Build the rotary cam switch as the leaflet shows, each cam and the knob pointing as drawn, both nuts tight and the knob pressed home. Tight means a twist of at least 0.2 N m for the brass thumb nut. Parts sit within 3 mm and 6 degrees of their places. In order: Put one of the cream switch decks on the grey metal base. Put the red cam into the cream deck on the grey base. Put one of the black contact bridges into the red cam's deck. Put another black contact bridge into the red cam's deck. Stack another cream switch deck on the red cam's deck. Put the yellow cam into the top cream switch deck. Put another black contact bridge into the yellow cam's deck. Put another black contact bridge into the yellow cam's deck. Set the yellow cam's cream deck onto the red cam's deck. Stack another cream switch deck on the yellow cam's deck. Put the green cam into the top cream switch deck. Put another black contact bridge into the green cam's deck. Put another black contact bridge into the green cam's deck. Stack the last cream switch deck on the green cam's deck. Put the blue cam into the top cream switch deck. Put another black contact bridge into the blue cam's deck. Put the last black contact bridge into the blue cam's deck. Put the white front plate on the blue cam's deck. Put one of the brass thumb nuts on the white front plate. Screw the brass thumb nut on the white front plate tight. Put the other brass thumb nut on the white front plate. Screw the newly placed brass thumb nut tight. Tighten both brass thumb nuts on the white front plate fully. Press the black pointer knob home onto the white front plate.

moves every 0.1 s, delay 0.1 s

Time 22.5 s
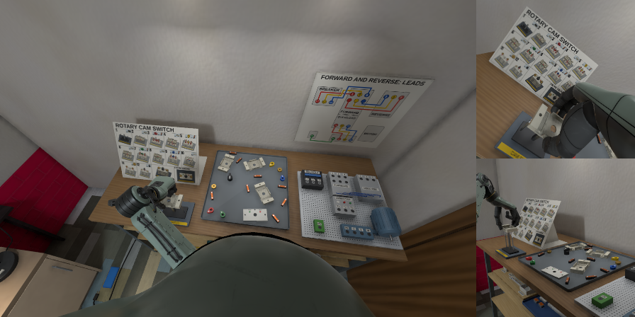C552 R420684342499600500513501599051t520520649i531590650m508590650r486552567e479661260

R498508500
R500508500
R500506500
hold
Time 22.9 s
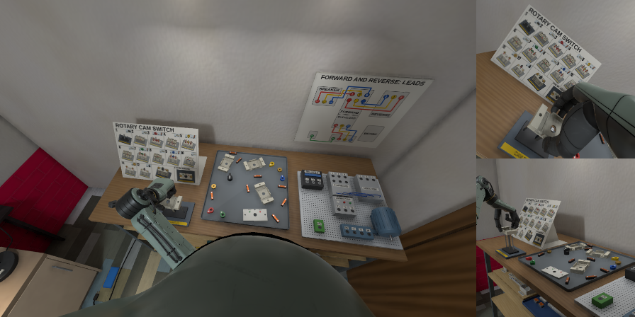C552 R419687342498600499513501599051t520520649i531590650m508590650r486552567e480662259

hold
hold
R501500500500499499500
R501501501500498498500
R500502501
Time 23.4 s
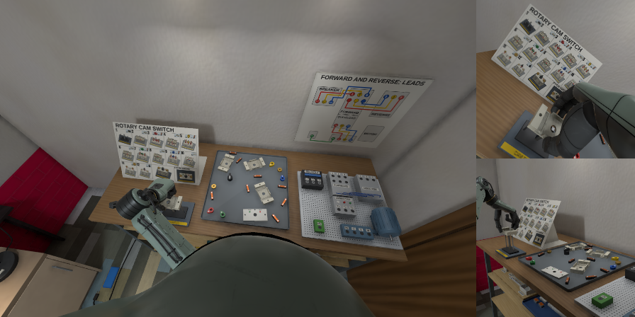C552 R419687342499600499512501599051t520520649i531590650m508590650r486552567e480662259

R500502500
R500503500
R500504500
hold
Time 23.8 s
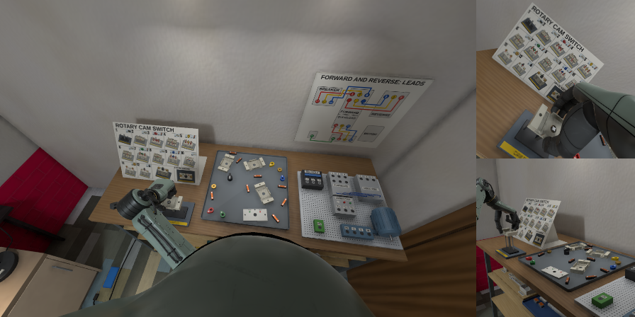C552 R419689343500600499511501599051t520520649i531590650m508590650r486552567e480662259

hold
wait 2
R500501499
R500502499
R500502500
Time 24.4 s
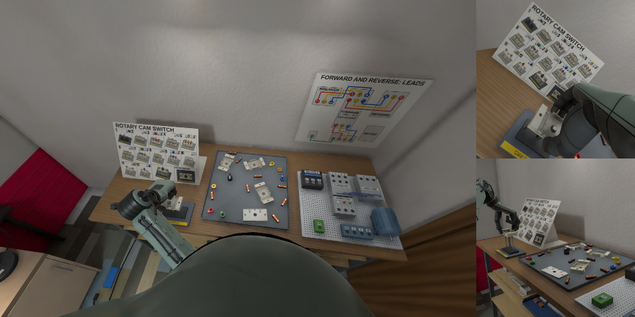C552 R419690342500600499511501599051t520520649i531590650m508590650r486552567e480662259

R500502500
R500503500
R501503500
R501503500
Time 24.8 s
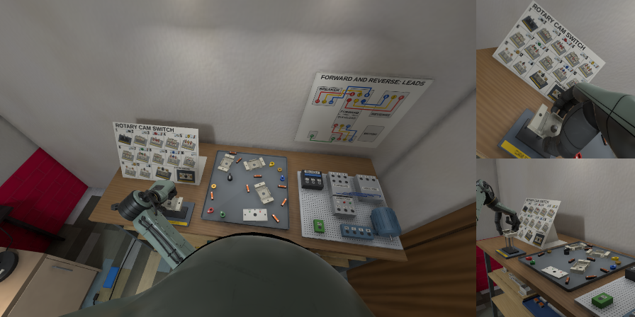C552 R419691343500600500511500599051t520520649i531590650m508590650r486552567e480662259

hold
hold
hold
R500503500
R500507500
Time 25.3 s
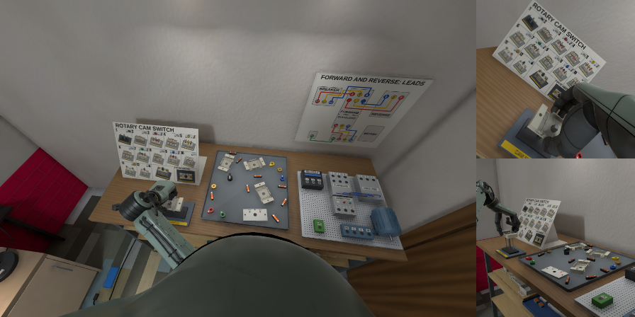C552 R419692343500600500511500599051t520520649i531590650m508590650r486552567e481662258

R500509500
R500509500
R500509500
R500510500
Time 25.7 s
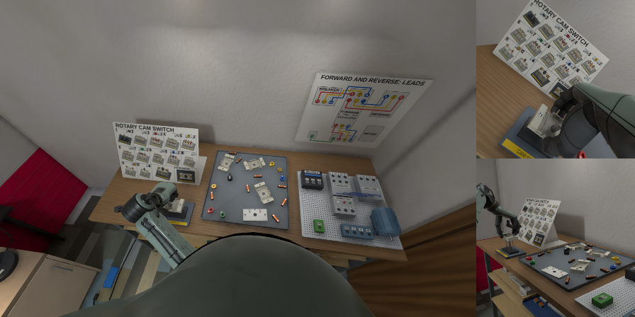C552 R419696343500600499511501599051t520520649i531590650m508590650r486552567e482662258

R500510500
R500510500
R500510500
R500510500
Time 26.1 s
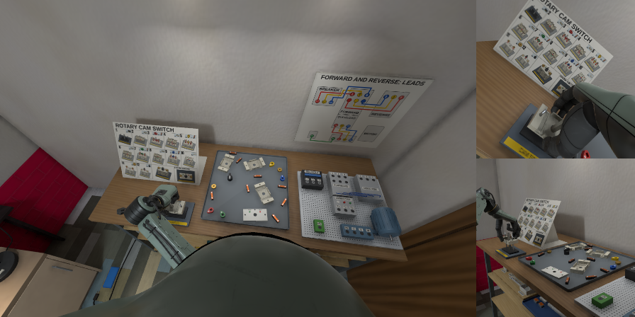C552 R419700343500600499511501599051t520520649i531590650m508590650r486552567e482662257

R500510500
R500509500t500516498m500492498
R500508500
R500507500
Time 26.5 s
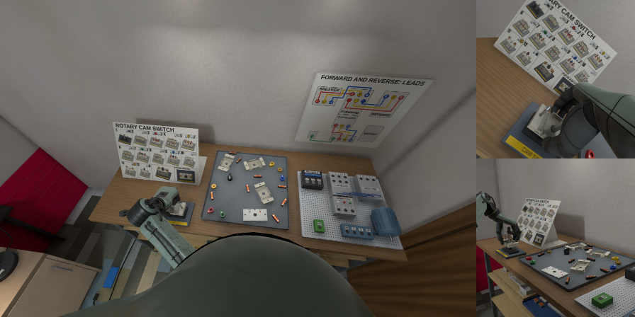C552 R419705343500600499511501599051t520520649i531590650m508590650r486552567e483662257

R500504500
hold
R500500500
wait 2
R500502500
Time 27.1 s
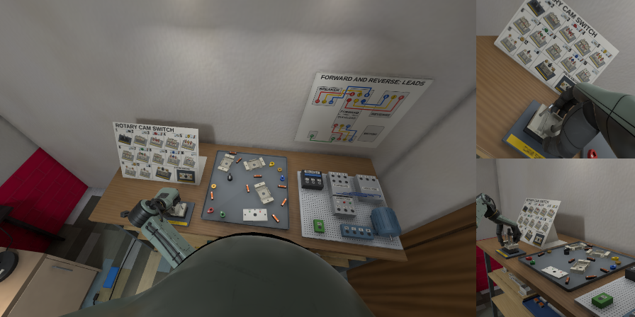C552 R419706343500600499511501599051t520520649i531590650m508590650r486552567e483663256

R500505500
R500507500
R500507500
R500507500
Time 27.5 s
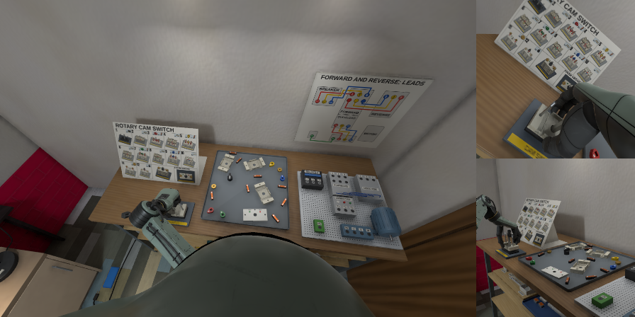C552 R419709343500600499511501599051t520520649i531590650m508590650r486552567e484663256

R499506500
R499506500
R500506500
hold
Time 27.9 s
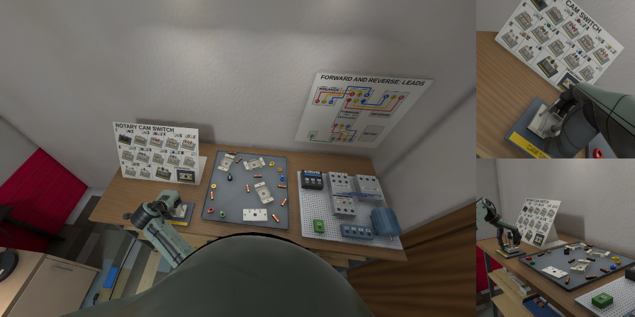C552 R419711343500600500511500599051t519520649i531590650m508590650r486552567e483663256

hold
R500502500
R500501500t501512499i499495500m500494499
R500501500t500504500i500498500m500498500
Rt500499500i500501500m500501500
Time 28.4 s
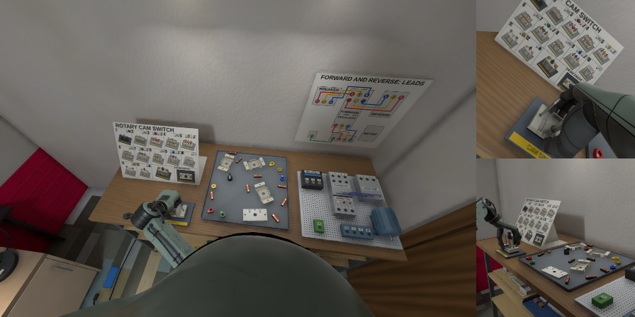C552 R419711343500600500511500599052t519519649i531591650m508591650r486552567e484663256

hold
Ri500501500m500501500
Rt500499500i500501500m500501500
Rt500497500i500503500m500503500
Rt500494500i500507500m500508500r500498503
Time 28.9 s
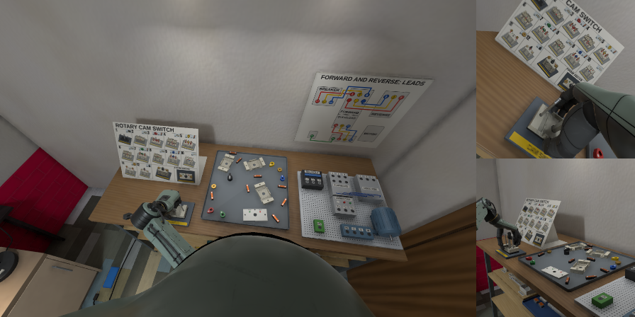C552 R419712343500600499511501599057t519517649i531593650m508593650r486552567e484663256

Rt500493500i500508500m500508500r500497507
Rt500496500r500497508
Rr500498508
hold
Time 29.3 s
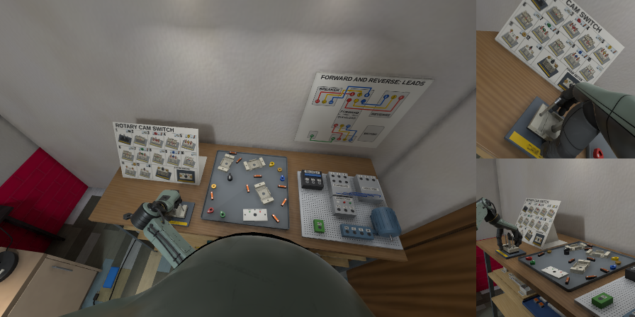C552 R419712343500600499511501599070t519512649i531600650m508600650r486549575e484663256

Rt501500500r500500504
hold
hold
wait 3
R500497500
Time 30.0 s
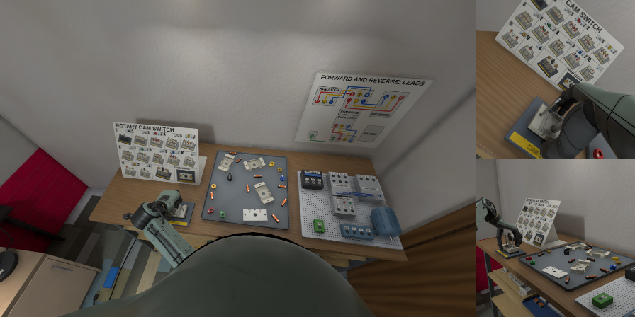C552 R419712343500600500511500599070t520511649i531601650m508601650r486548580e484663256

R500491500e501492499
R500483500e501483499
R500477500e500479500
R500476500e500480500
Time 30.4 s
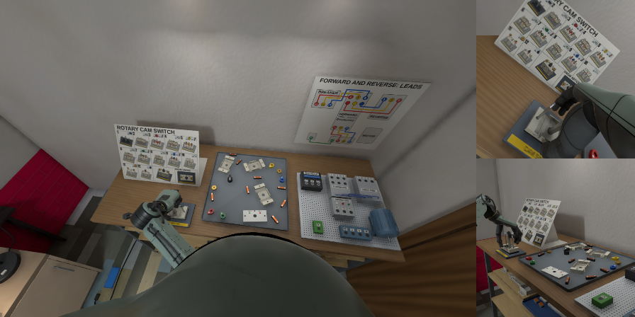C552 R419711343500600500511500599070t520511649i531601650m508601650r486548580e484664256

R500477500e500480500
R500479500e501480499
R500483500e501480499
R500489500e501482499
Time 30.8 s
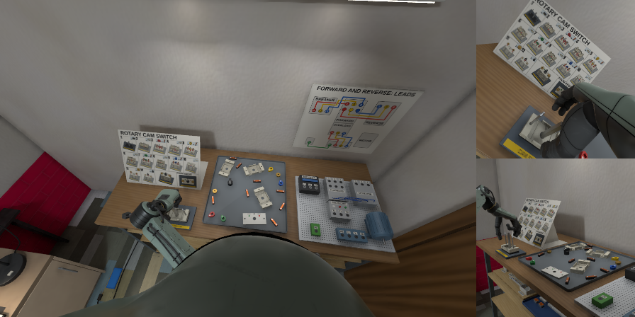C552 R419710343500600500511500599070t520511649i531601650m508601650r486548580e484663256

hold
hold
hold
hold
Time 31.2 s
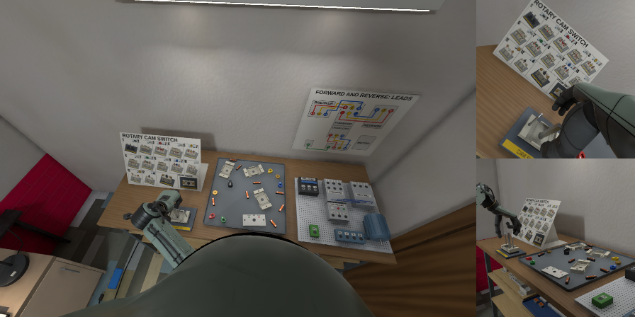C552 R419712343500600500511500599070t520511649i531601650m508601650r486548580e484663256

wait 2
Rt500495500i499507501m500503500r500499504
Rt500486501i498511502m499511501r500499524
Rt500479499i497520500m498519500r498527556
Rt500481498i497517498m497521499r496569560
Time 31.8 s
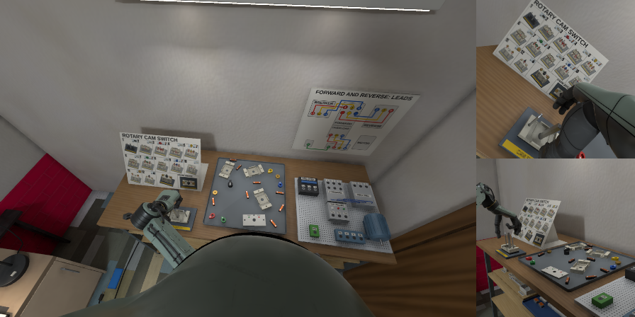C552 R419711343500600500511500599088t519502650i530610652m508607651r487546595e484663256

Ri498512498r497570539
Rm499507499r500547510
Rr501519498
Rr501511498
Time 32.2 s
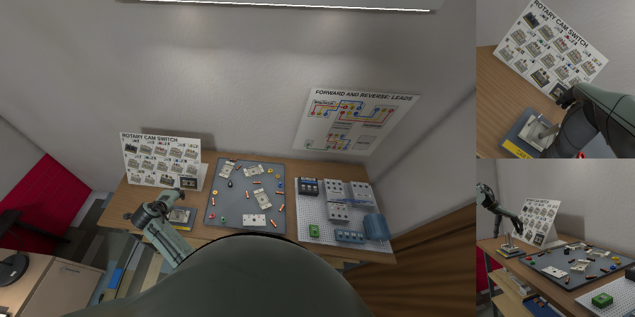C552 R419711343500600500511500599115t519487647i527625649m505625650r484619646e484663256

Rr500507499
hold
hold
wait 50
R500495500t500503501i500496501m500497500r500496500
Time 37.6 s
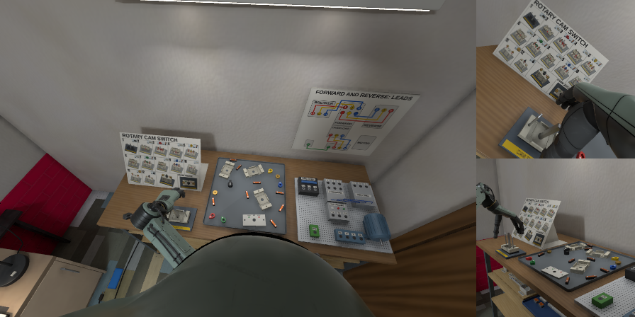C552 R419711343500600500511500599115t519487647i527625649m505625650r484626645e484663256

R500489500t500506501i500494501m500498500r500498500
R501484500t500509501i500492501m500495500r500495500
R504482500500502500500i500494500m500493500r500493500
R511487500500507500500t500505500i500495500m500491500r500490500
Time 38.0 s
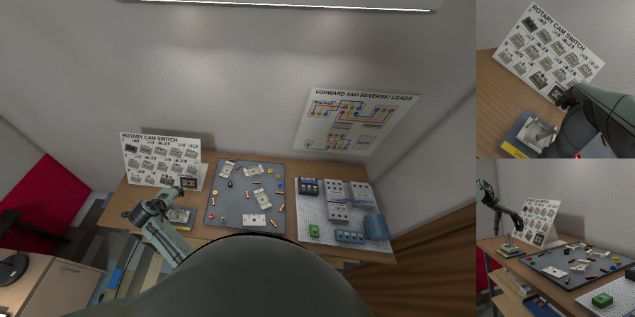C552 R419706343500600500511500599106t520495649i527618650m505622650r484622645e484663256

R517494500500513500500t500505500i500495500m500490500r500494500
R522498501500517500500t500505500i500494500m500495500r500494500
R524500501500518500500t500505500i500495500m500495500r500494500
R524500501500518500500t500505500i500495500m500495500
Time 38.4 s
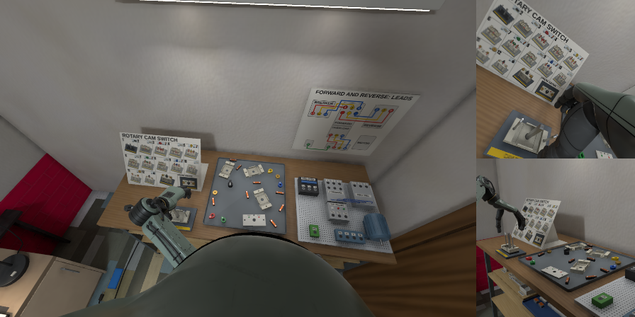C552 R429703343499600500535500594090t520501649i527610650m505611650r484611645e484663256

R524500501500518500500t500505500i500494500m500495500r500494500
R525500501500518499500t500505500i500494500m500495500r500495500
R525501500500518499500t500505500i500494500m500495500r500495500
R524501501500518500500t500505500i500494500m500495500r500495500
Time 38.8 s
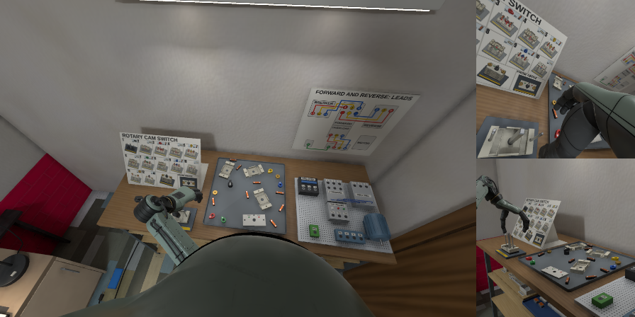C552 R438703343499600500557500582079t520506649i527604650m505606650r484605645e485663256

R524503502500518500500t500504500i500495500m500495500r500495500
R522506502500517499500t500504500i500495500m500495500r500495500
R520510502500517499500t500504500i500496500m500495500r500495500
R519513501500518499500t500504500i500496500m500495500r500495500
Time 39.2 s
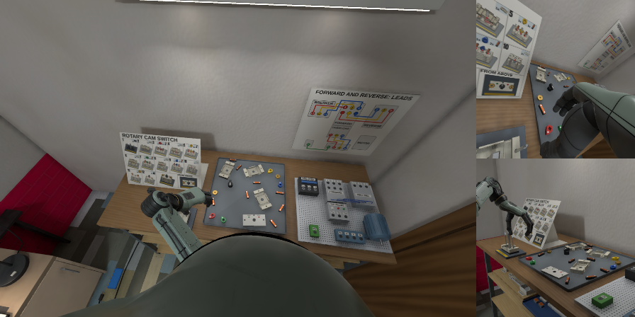C552 R450706343499600501579500561067t520512649i527597650m505599650r484599645e485663258

R519515501500518499500t500504500i500496500m500495500r500495500
R519516502500518500500t500504500i500496500m500495500r500496500
R519516502500517500500t500504500i500496500m500495500r500496500
R516514501500515500500t500504500
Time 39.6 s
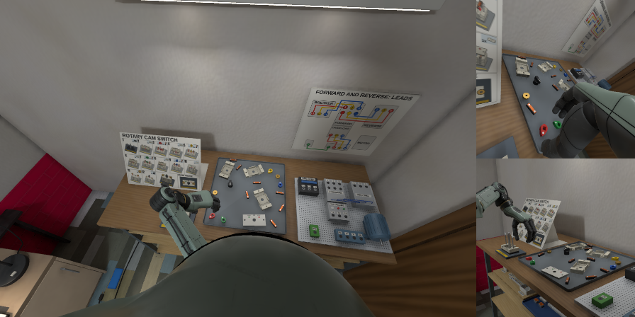C552 R457712344499600501592501540058t520516649i527593650m505593650r484594645e484662260

R513512501500514500500t500504500i500497500m500497500r500497500
R509509500500511499500t500504500
R506507500500508499500
R503506501500507500500t500507499i500496499m500498499
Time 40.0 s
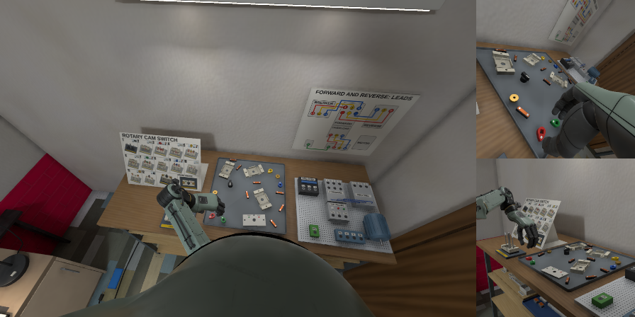C552 R463717344500600502598500522050t520521649i527589650m505590650r484590645e483662263

R502505501499507500500t500502500i501500500m500499500
R502505501499507500500t500502500i500499500
R502506500500507500500t500499501i500501501r500499500
R500506500500506500500
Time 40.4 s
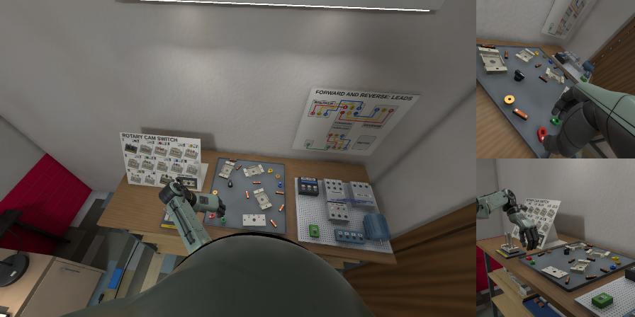C552 R464720344500600501599500511045t520524648i527588650m505589650r484590645e482661266

R500505500500506500500
R500505500500507500500
R500506500500507500500r500499500
R500506500500506500500
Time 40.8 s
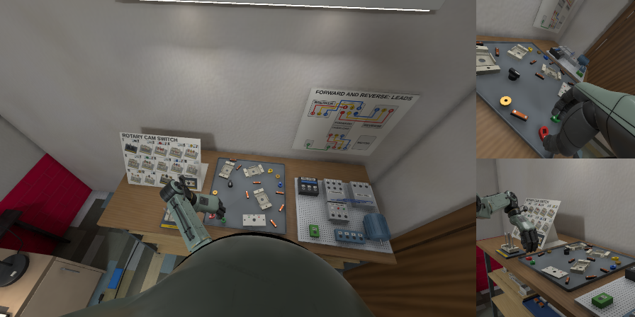C552 R464723344500600501600500500046t520524649i527588650m505589650r484589645e481660269

R500505500500506500500
R501504500500506500500
R501504500500505500500
hold
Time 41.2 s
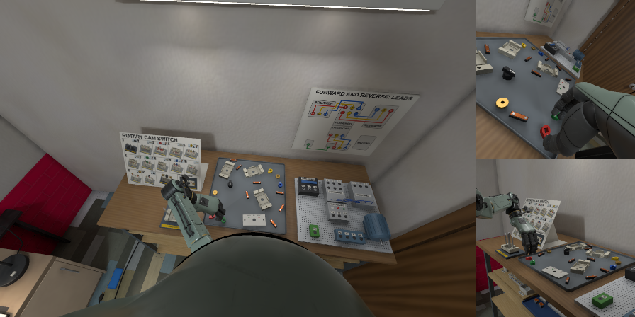C552 R464725344500600501600500491046t520524649i527588650m505589650r484589645e479659271

hold
hold
R500504500500503500500t500501499m500499500
R500508500500506500500i500499499
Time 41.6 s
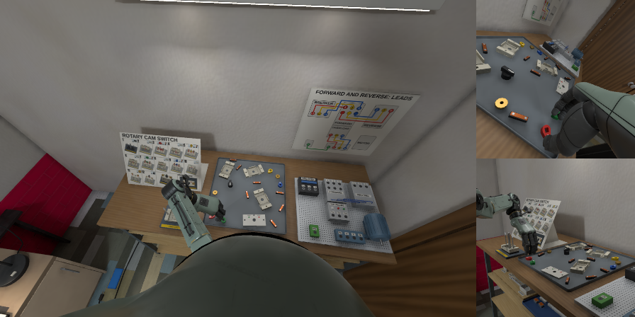C552 R464726344500600501599500489046t520524649i527588650m505589650r484589645e479659272

R500511501500508500500t500501500i500499500
R500512502500510500500t500501500i500499500m500499500r500499500
R500511501500509500500t500503500i500498500
R500509500500506500500t500501500i500499500
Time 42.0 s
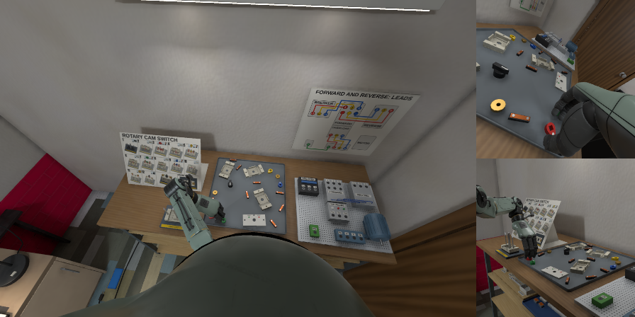C552 R464731344500600501597500475043t520526649i527587650m505587650r484588645e477657277

R500508500500504501500t500502500i500498500r500499500
R500507500500504501500t499500500i501500500m500499500
Rt500499500i501500500
R500502500i500501500
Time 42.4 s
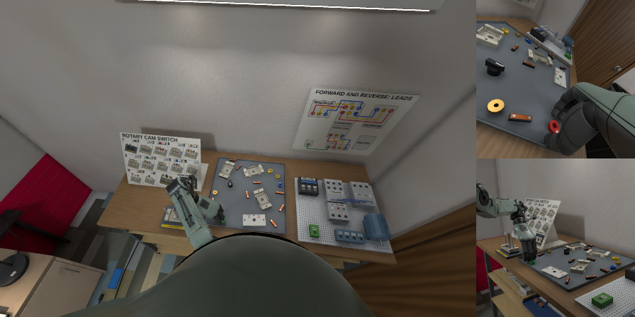C552 R463734344500600501595501470039t520528648i528586650m505586649r484587645e476656279

Rt500498500
Rt500497500i499500500
Rt500500501i500498500m500499500r499499500
Rt500504500i500495500m500495500r499495500
Rt500507500i500492500m500492500r500492500
Rt500510500i500489500m500490500r500490500
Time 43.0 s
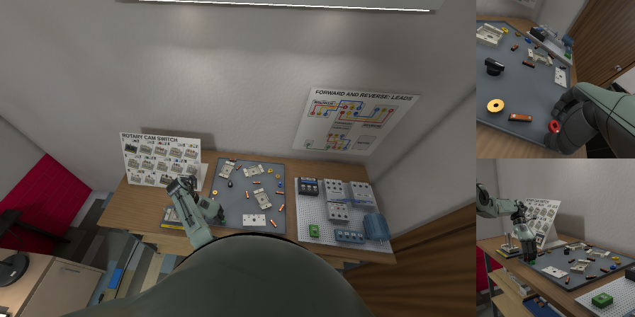C552 R463734344500600501595501470035t520530649i527584650m505583650r483584645e476656279

Rt500501500i500498500m500501500r500495500
Rt500504499i500496499m500499500r500495500
Rt500508498i500494498m500498499r500496500
Rt501511497i500492498m500495499
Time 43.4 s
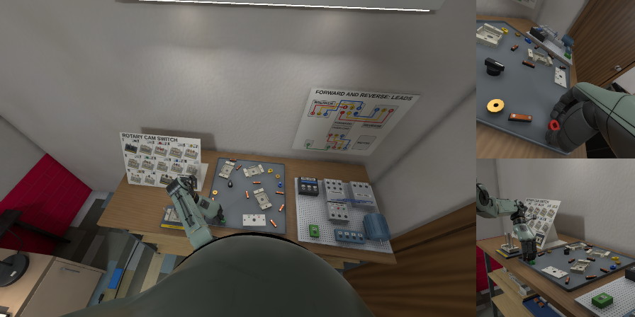C552 R463734344500600501595501470024t520536648i527579650m505579650r484576645e476656279

Rt501508498
R500498500500499500500t500505499r500499500
R500495500500497500500
R500493500500496500500r500499500
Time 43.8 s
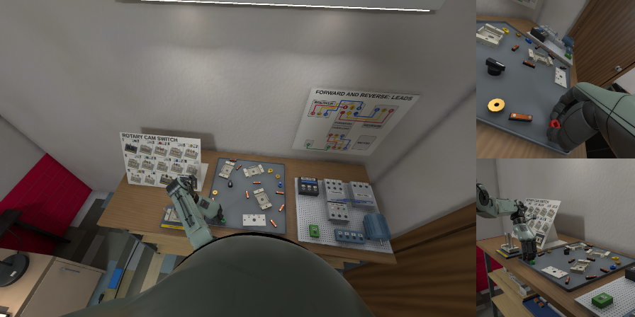C552 R463733344500600501596501472017t520540647i528574649m505577649r484573645e476656278

R500492499500495500500t500505499m500497500r500499500
R500491500500495500500
R500492500500495499500t501506498r500499500
R499492500500493499500i499496500m500496499r500499500
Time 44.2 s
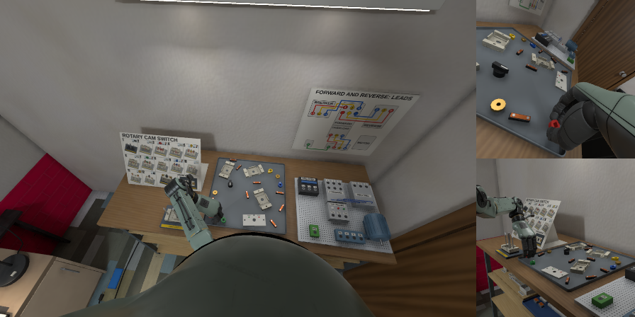C552 R463730344500600501598500479016t520540648i528574649m505577650r484572645e477657276

R498491500500491500500
R498489500500489500500t500506499
R498487499500486500500r500499500
R498486499500484500500t500507499i500496499
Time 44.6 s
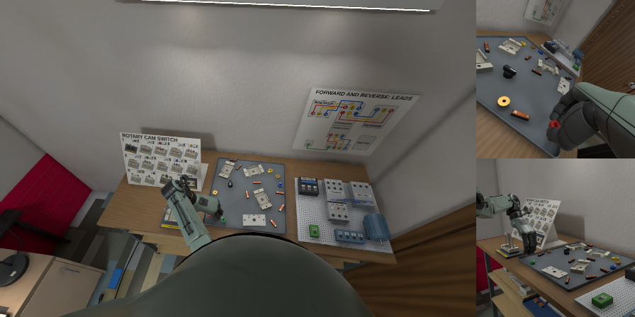C552 R463725344500600501600500493016t520540648i527574650m505576650r484571645e478658272

R497485500500483500500
R496485500500483500500t500508498i500495498m501495498r500499500
R496485499501482500500
R494486499501482500500
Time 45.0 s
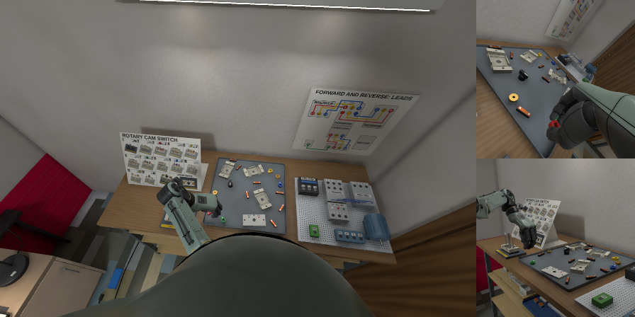C552 R461718344500600501597500523015t520540648i527573649m505576650r484570645e483661264

R492487498500482500500
R491488498500483500500
R489489498500482500500
R488488498500482500500
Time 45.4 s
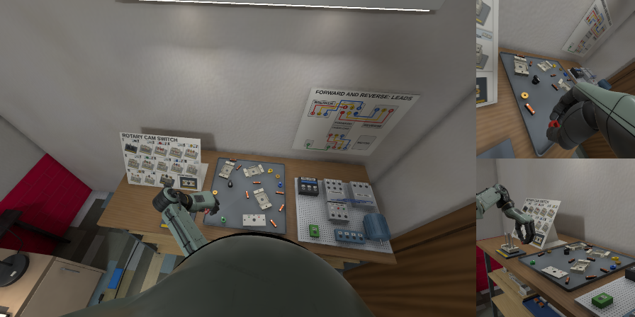C552 R457712344499600501587500549015t520540648i527573649m506576650r484570645e486663259

R490488498500483500500
R490488498500483501500
R490488497500482501500
R489489497500482500500
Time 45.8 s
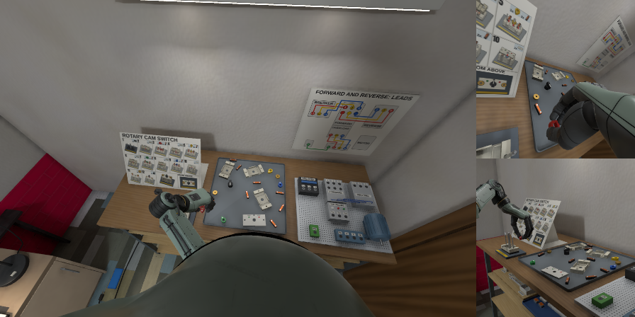C552 R453707343499600500573500568015t520540648i527573649m506576650r484570645e488663255

R489489498500482500500
R489489498500482500500
R489490498500482501500
R487493498500482501500
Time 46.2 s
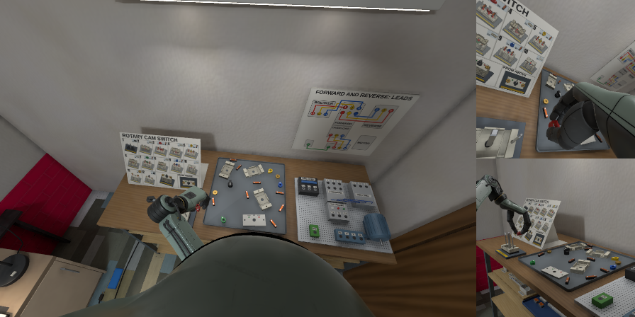C552 R448702342499600500551500586015t520540648i527573649m506576650r484570645e491664252

R486496499501483500500
R485498500500483500500
R484499500500482501500
R484499500500482501500
